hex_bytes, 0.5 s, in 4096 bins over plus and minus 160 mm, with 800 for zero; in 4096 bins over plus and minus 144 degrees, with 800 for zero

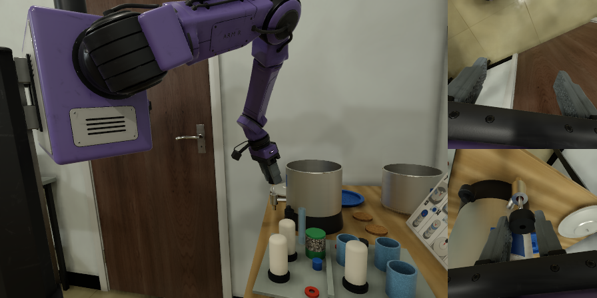R 150 252 822, 32 93 16, -43 0 90, 35. L -344 86 1055, 0 100 0, -63 0 77, 94. Base. Camera 398, -1 17 98, 100 6 0

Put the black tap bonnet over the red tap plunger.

83880486E800800800AAF800800800800800800000800800800
